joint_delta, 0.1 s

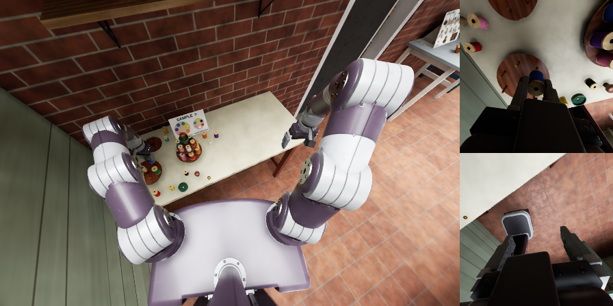R joints 25 16 24 105 0 36 -25, 385 -339 1132, 0 0 -100, 0 -100 0, 94. L joints 27 66 15 64 0 34 -38, 497 414 928, 1 0 -100, -19 -98 0, 32. Torso joints 880. Base. Camera 10 -6 1740, 51 -5 -86, -10 -100 0

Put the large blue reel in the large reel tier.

L499509498493498504503490
